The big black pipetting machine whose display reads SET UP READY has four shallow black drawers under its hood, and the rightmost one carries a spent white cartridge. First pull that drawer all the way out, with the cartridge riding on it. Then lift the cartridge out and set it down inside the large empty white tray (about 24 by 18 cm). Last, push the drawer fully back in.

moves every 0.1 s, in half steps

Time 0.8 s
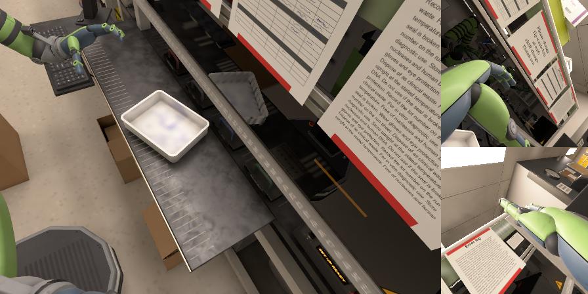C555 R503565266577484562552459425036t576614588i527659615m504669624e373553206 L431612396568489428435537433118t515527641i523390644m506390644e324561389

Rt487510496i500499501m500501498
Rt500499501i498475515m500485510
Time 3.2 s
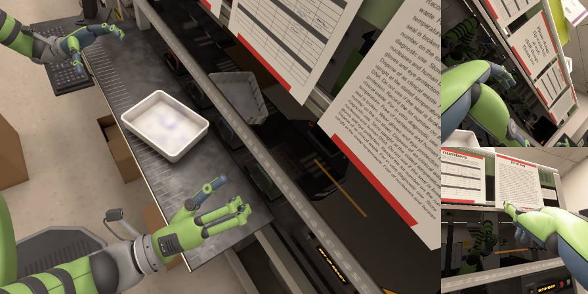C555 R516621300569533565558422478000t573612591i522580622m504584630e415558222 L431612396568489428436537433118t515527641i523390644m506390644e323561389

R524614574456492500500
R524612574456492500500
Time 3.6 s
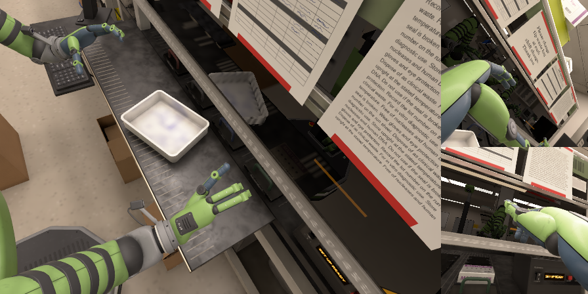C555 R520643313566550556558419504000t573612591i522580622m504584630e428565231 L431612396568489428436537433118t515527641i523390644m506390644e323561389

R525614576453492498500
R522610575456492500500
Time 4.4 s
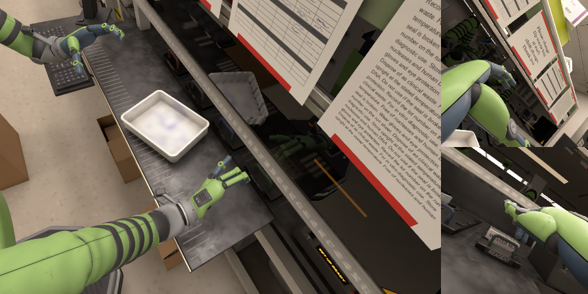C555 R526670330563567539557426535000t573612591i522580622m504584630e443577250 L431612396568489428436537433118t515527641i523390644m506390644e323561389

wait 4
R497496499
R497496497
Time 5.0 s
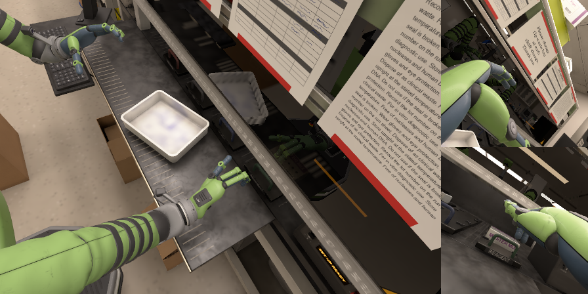C555 R526669330563567539557426535000t573612591i522580622m504584630e443577250 L431612396568489428436537433118t515527641i523390644m506390644e323561389

hold
hold
hold
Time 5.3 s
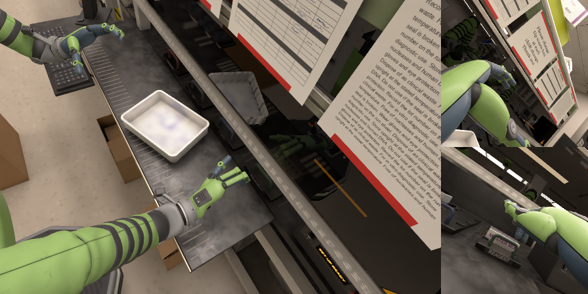C555 R526669330563567539557426535000t573612591i522580622m504584630e442577250 L431612396568489428436537433118t515527641i523390644m506390644e323561389

R519502513
R543506528
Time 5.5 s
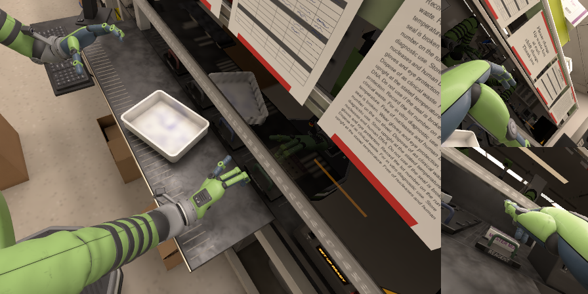C555 R526669330563567539557426535000t573612591i522580622m504584630e443577250 L431612396568489428435537433118t515527641i523390644m506390644e323561389

R575512549
R596514563
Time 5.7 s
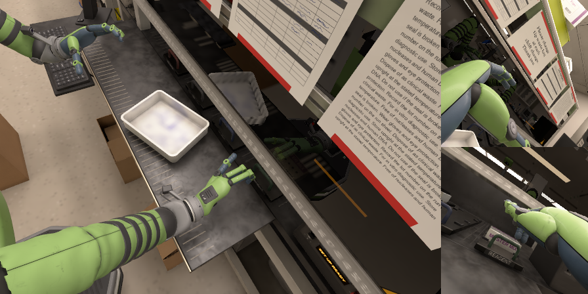C555 R531670333563567539557426535000t573612591i522580622m504584630e445580253 L431612396568489428436537433118t515527641i523390644m506390644e323561389

R609514570
R608512568
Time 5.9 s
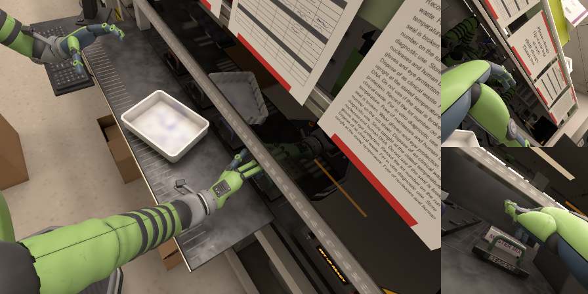C555 R540672339563567539557426536000t573612591i522580622m504584630e448585257 L431612396568489428436537433118t515527641i523390644m506390644e323561389

R582522551499500503500
R550536530496500508500
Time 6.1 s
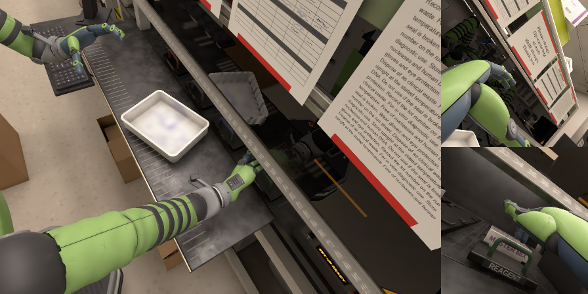C555 R549673344563568539557426536000t573612591i522580622m504584630e452590261 L431612396568489428436537433118t515527641i523390644m506390644e323561389

R513546508493500511500
R489544493493500511500
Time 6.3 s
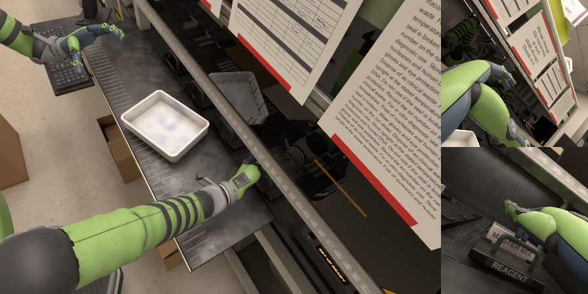C555 R551676346561569538559428536000t573612591i522580622m504584630e453593263 L431612396568489428436537433118t515527641i523390644m506390644e323561389

R471532482494500508500
R458520474496500508500
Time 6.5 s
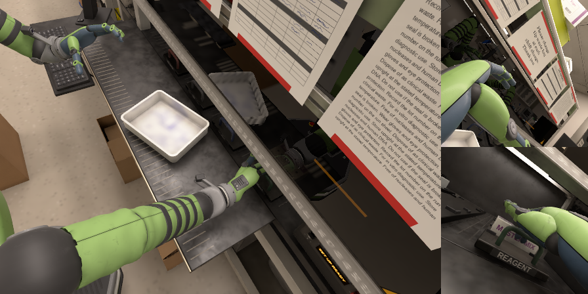C555 R549681345558573536562431538000t573612591i522580622m504584630e453593263 L431612396568489428436537433118t515527641i523390644m506390644e323561389

R445510465497500505500
R433502456497500505500
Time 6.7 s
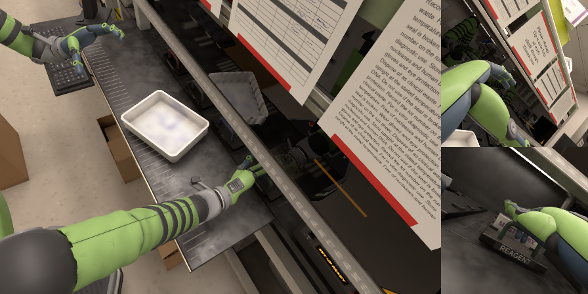C555 R545682342557574536563433539000t573612591i522582622m504584630e452591261 L431612396568489428436537433118t515527641i523390644m506390644e323561389

R413498444i500498499
R394496433497500503500
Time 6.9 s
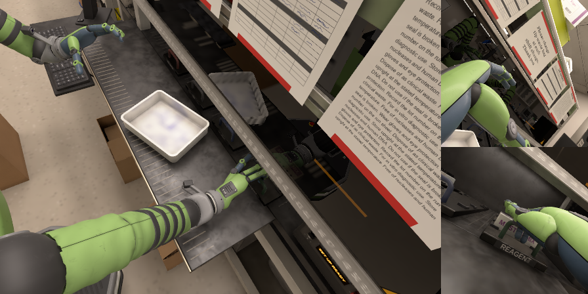C555 R539682339556575535564434539000t573612591i522581622m504584630e450588259 L431612396568489428435537433118t515527641i523390644m506390644e323561389

R381496425497500503500i500498499
R376496422497500505500i500498499
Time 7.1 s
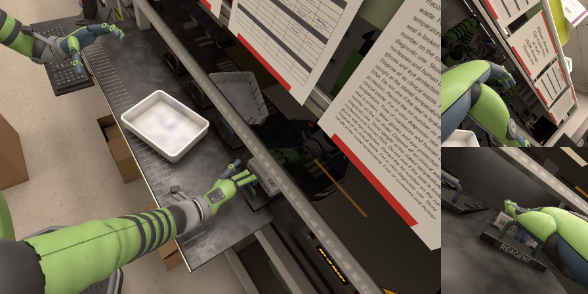C555 R533682334556575535564434540000t573612591i523581622m504584630e447583255 L431612396568489428435537433118t515527641i523390644m506390644e323561389

R375496421497500505500
R375496421497498505500 L501500496
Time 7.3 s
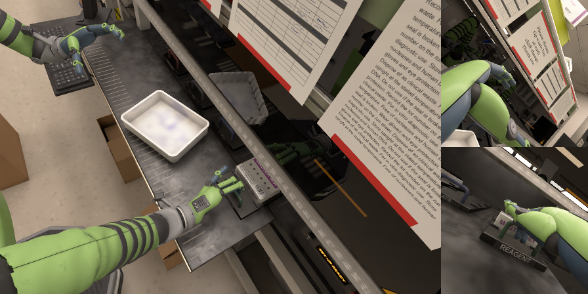C555 R520682327555577534565436540000t573612591i523580622m504584630e443578251 L431612396568489428435537433118t515527641i523390644m506390644e323561389

R375496419496498506500 L515506482506500506500
R378496422496500506500 L533514466511498515500
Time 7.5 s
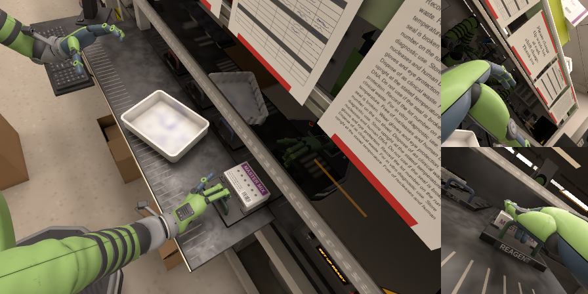C555 R513682322554577534566437541000t573612591i523580622m504584630e440574247 L431612396568489428435537433118t515527641i523390644m506390644e323561389

R391496428497500505500i499498500 L557524444519498525500
R407496440497500505500 L575530427523496532500
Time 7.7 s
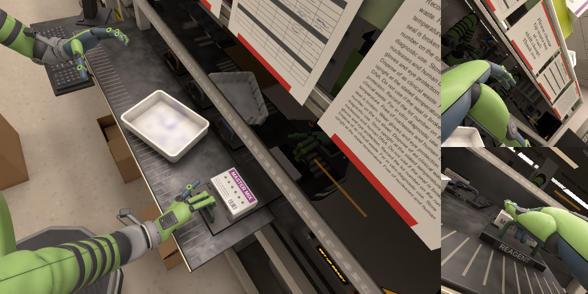C555 R501682314552579532567439542000t573612591i523580622m504584630e436570244 L435615392569496428433536435118t515527641i523390644m506390644e324560387

R428498452 L589536417527496538500
R444498463 L594538413530496541500
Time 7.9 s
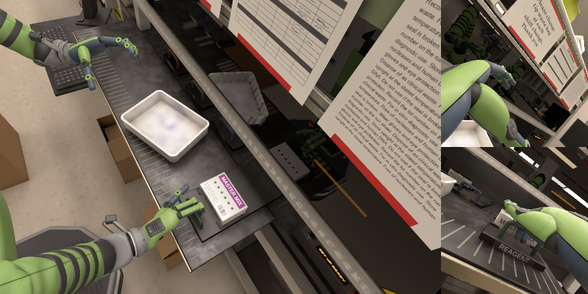C555 R494682310551580532567440543000t573612591i522579622m504584630e434568241 L442618386569508428431534436118t515527641i523390644m506390644e325559385

R457498472 L596540412531494543500
R468498479i500500499 L597540410531494543500
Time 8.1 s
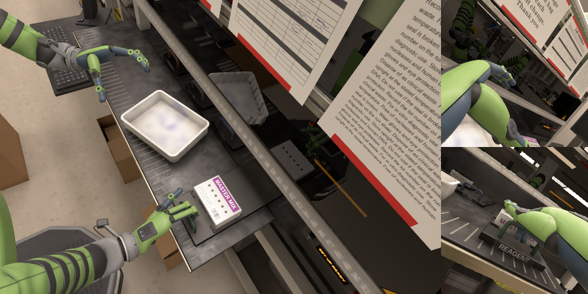C555 R490682308551580532568440543000t573612591i522579622m504584630e432567239 L450622379568522430427531438118t515527641i523390644m506390644e327558383

R491492492 L596542408531494543500
R513482506 L596542408531496543500
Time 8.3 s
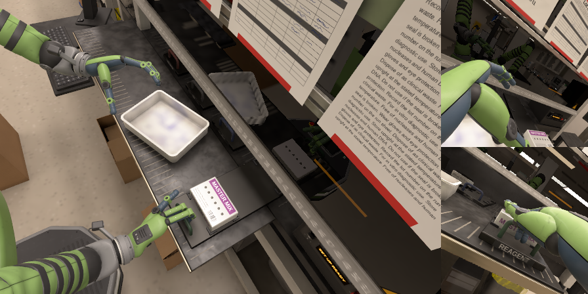C555 R489682306551580532568440543000t573612591i522579621m504584630e432567239 L456626374567532433426528439118t515527641i523390644m506390644e330557380

R523456513 L597542410531496543500e571498447
R516434510500496500500i500501500 L598540407530496541500
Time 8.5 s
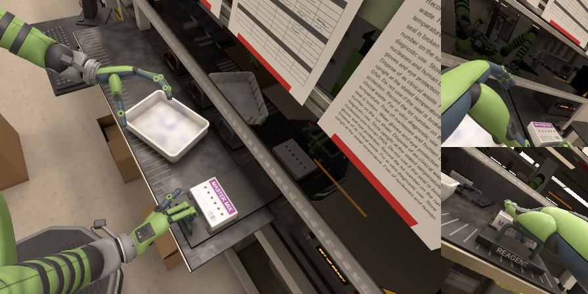C555 R490681307551580532568440543000t573612591i522579621m504584630e430566238 L464630367563545437423524441118t515527641i523390644m506390644e335557377

R493434492499486503500i500501501 L598540407530494541500
R470450472496474506500 L598542407532494540500
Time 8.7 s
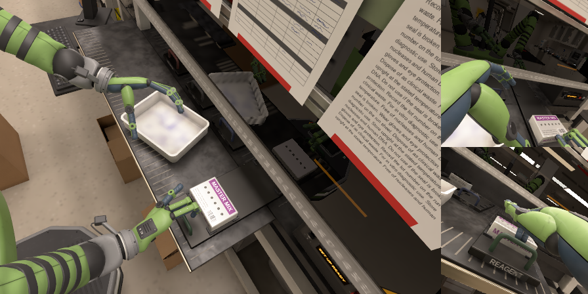C555 R492675308551580532567440543000t573612591i522579621m504584630e426563235 L472634360557557441421520442118t515527641i523390644m506390644e342558371

R452472457494466508500 L600544407529496539500
R447490448492464509500 L602548406526496534500
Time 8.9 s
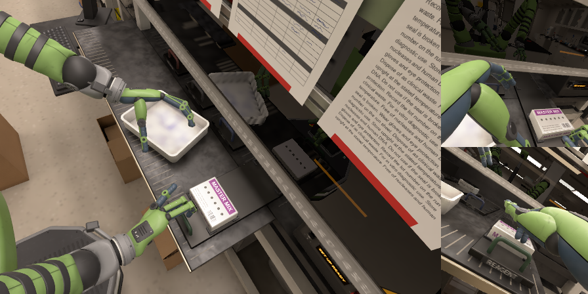C555 R489672306547581535565442549000t573612591i522580622m504584630e420560229 L480638353551568447420515442118t515527641i523390644m506390644e350559365

R450518451494466508500 L602552406521496527500
R458544461494472508500 L600556407517496520500
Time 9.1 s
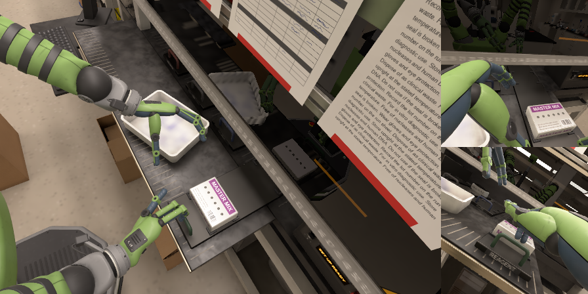C555 R484671301540583538560445558000t573612591i522580622m504584630e417559224 L490644344543578454419510443118t515527641i523390644m506390644e359562358

R470560474 L596556412
R481560487 L587556419506498506500
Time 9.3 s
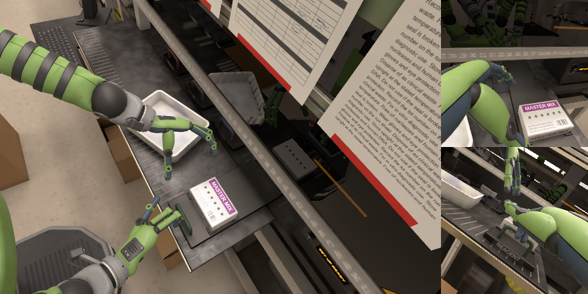C555 R481675299537584539557446562000t573612591i522580622m504584630e419560223 L496648338540581456419509443118t515527641i523390644m506390644e368566350

R488542495 L569546435
L549534450
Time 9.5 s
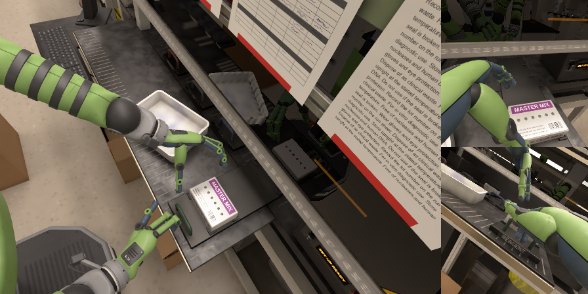C555 R480680298535585540557447563000t573612591i522580622m504584630e423562224 L503653332538582458419508442118t515527641i523390644m506390644e375571345

L527518472
L510508486
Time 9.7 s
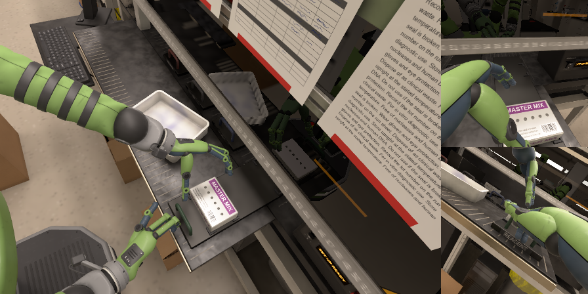C555 R480682297535585540556447563000t573612591i522580622m504584630e424563225 L507656328538583458419508442118t515527641i523390644m506390644e378574342

hold
hold
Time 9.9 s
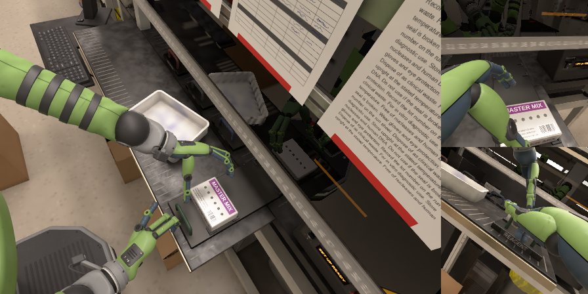C555 R479682297535585540557447563000t573612591i522580622m504584630e424563225 L508656327538582458419508442118t515527641i523390644m506390644e378574341

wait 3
L496496501
R497498503 L494496502
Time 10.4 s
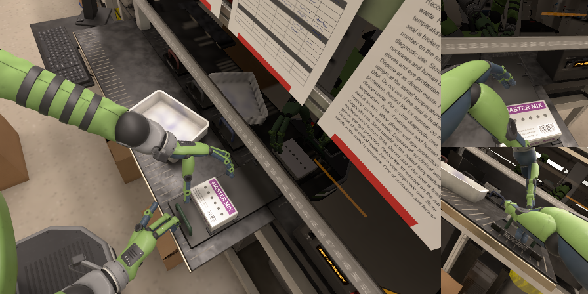C555 R480682297535585540557447563000t573612591i522580622m504584630e424563225 L508656327538582458419509442118t515527641i523390644m506390644e378574341

hold
L494496502
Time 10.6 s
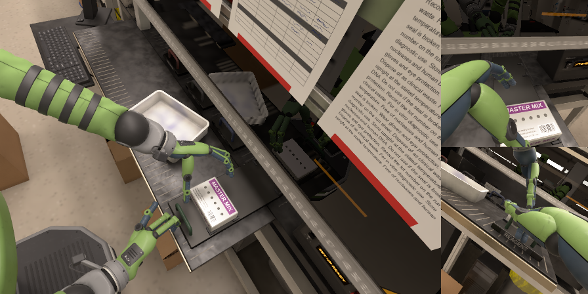C555 R479682298535585540557447563000t573612591i522580622m504584630e424563225 L508656327538582458419509442118t515527641i523390644m506390644e378574341

hold
hold
L500518494500502500500t500496501i500504500m500504500
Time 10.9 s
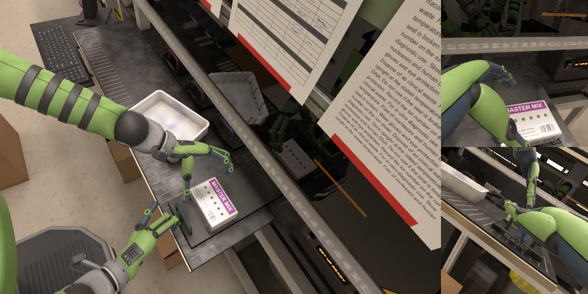C555 R479682298535585540557447563000t573612591i522580622m504584630e424563225 L508656327538582458419509442118t515527641i523390644m506390644e378574341

L501542485t500493502i500505501m500503500
L508566479t500497501i500501500
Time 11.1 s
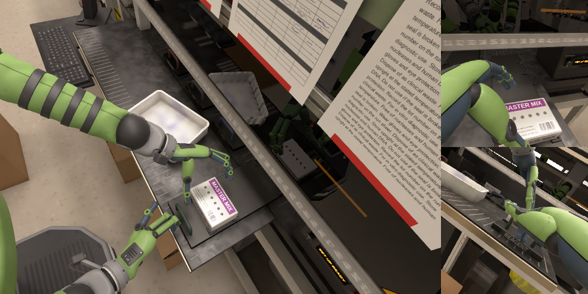C555 R479682298535585540557447563000t573612591i522580622m504584630e424563225 L508660325538582458418509443114t515522643i523394644m506393644e379575340

R498498501 L511574475500502500500i500501500m500502500
L514566479t500502500
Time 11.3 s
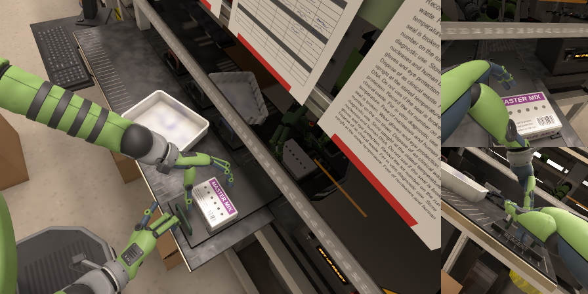C555 R480682298535585540557447563000t573612591i522580622m504584630e424563225 L510666323538583458418508443114t515523642i523394644m506394644e382578337

L511554482m500501500
L506534487
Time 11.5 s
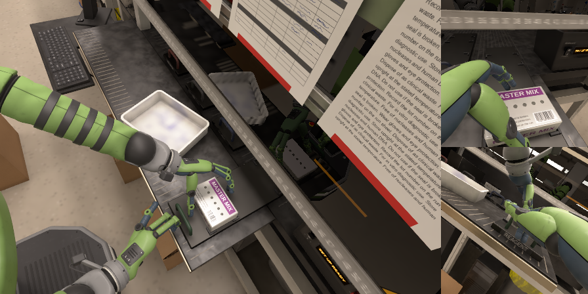C555 R480682298535585540557447563000t573612591i522580622m504584630e424563225 L511671322538582458418508443115t515524642i523394644m506394644e384581335

hold
hold
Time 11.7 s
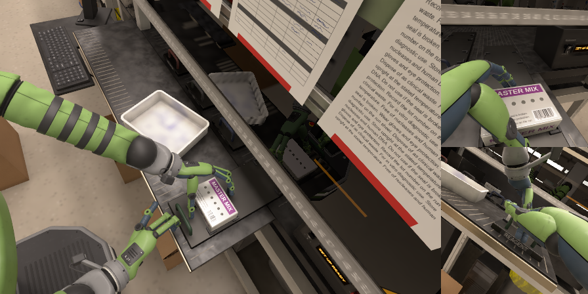C555 R480682298535585540557447563000t573612591i522580622m504584630e424563225 L511672321538583458418508443115t515524642i523394644m506394644e385582334

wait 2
Lt500494501i500504500m500505500
hold
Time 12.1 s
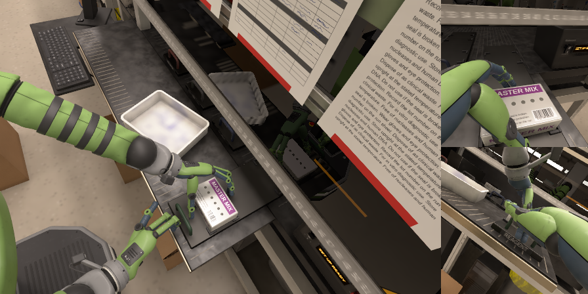C555 R480682298535585540557447563000t573612591i522580622m504584630e424563225 L511672321538582458418508443111t515522643i523395644m506395644e385582333

Lt500495500i500504500m500505500
Lt500497500i500504500m500505500
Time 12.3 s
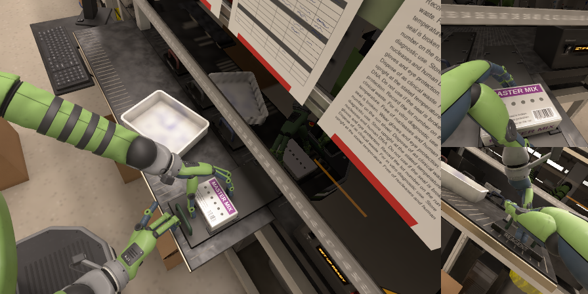C555 R480682298535585540557447563000t573612591i522580622m504584630e424563225 L511672321538582458418508443104t515518643i523398644m506399644e385582333

Lt500497500i500504500m500505500
Lt499497502i500504500m500505500
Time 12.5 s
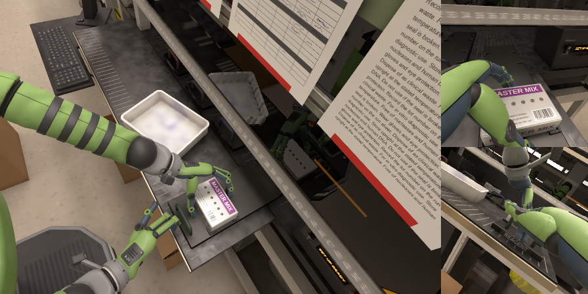C555 R480682298535585540557447563000t573612591i522580622m504584630e424563225 L511672321538582458418508443100t516516643i523400644m506402644e385582333

Lt499498501i500504500m500505500
Lt500499501i500504500m500505500
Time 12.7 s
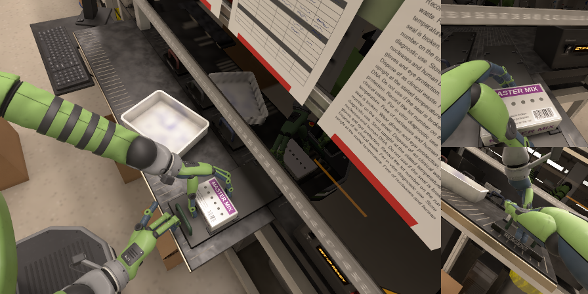C555 R480682298535585540557447563000t573612591i522580622m504584630e424563225 L511672321538582458418508443095t515514645i523403644m506405644e385582333

Li500504500m501500500
Lt500495498i500505500m500499500
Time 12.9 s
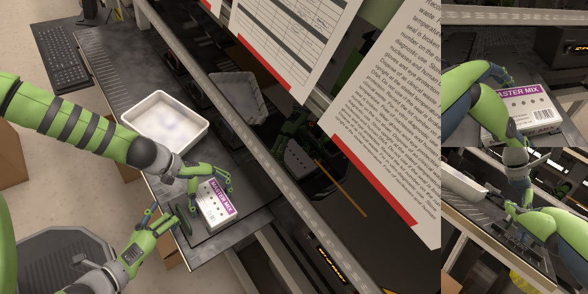C555 R480682298535585540557447563000t573612591i522580622m504584630e424563225 L511672321538582458418508443093t515514645i523405644m506407644e385582333

Li500504500
Lt500494498i500499500
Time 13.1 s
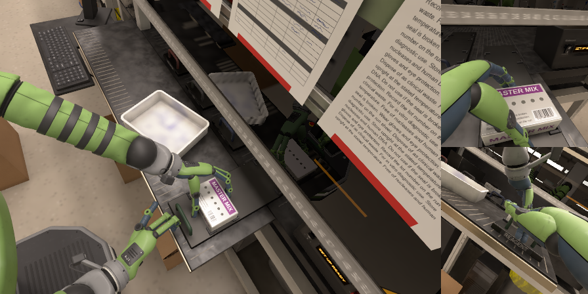C555 R480682298535585540557447563000t573612591i522580622m504584630e424563225 L511672321538582458418508443095t514516644i523406644m506405644e385582333

Lt501486506i499509500m500506500
Lt501477509i499520499m500512499
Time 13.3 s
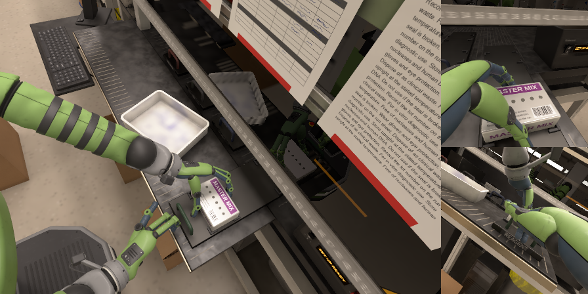C555 R480682298535585540557447563000t573612591i522580622m504584630e424563225 L511672321538582458418509443096t515513644i523403644m506402644e385582333

Lt501469506i499526498m500516498
Li499523498
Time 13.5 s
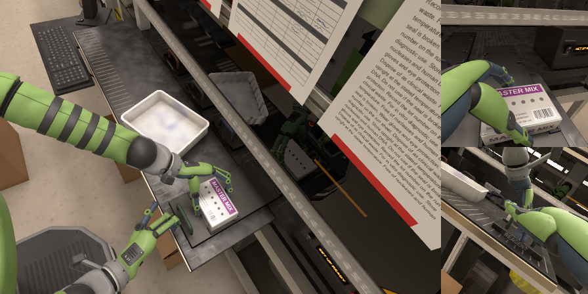C555 R480682298535585540557447563000t573612591i522580622m504584630e424563225 L511672321538582458418509443084t515506648i523407644m506406644e385582333

L496488501i498523498m500513498
L496472501t501477503
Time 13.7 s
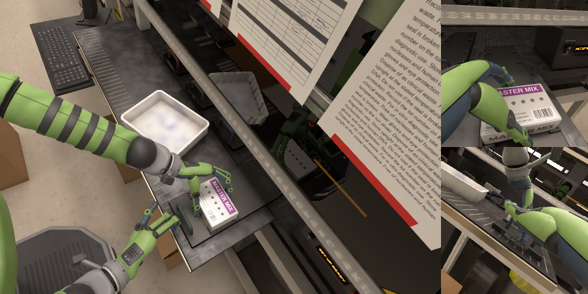C555 R480682298535585540557447563000t573612591i522580622m504584630e424563225 L511672321538582458418509443088t514509646i523406644m506405644e385582333

L495446504
L492416509500498500500
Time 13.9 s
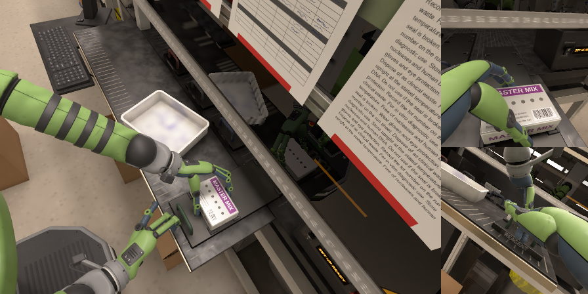C555 R480682298535585540557447563000t573612591i522580622m504584630e424563225 L511669321538583458418508443087t514508647i523406644m506405644e384581334

L480404530500494500500e462458538
L462414559500488500500e450450533
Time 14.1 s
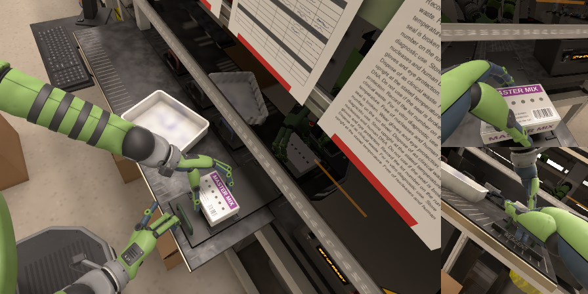C555 R480682298535585540557447563000t573612591i522580622m504584630e424563225 L511662323538582458419509442087t514508647i523406644m506405644e381578337

L444440586500484500500
L433466604500480500500
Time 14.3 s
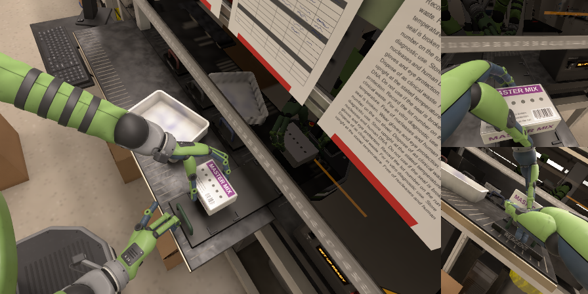C555 R480682298535585540557447563000t573612591i522580622m504584630e424563225 L507656329540583460421509439087t514508647i523406644m506405644e377573339

L427484612500478500500
L426494615500476500500
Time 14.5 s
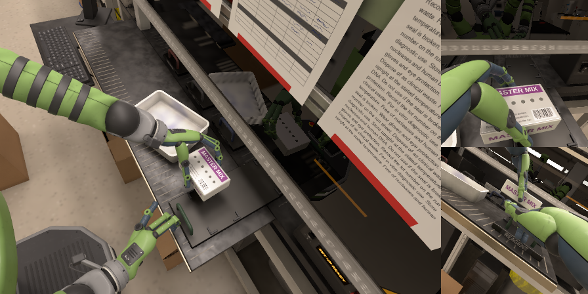C555 R479682298535585540557447563000t573612591i522580622m504584630e424563225 L503654335542582462424509436087t514508647i523406644m506405644e372569339

L424496617500476500500
L424496617500476500500
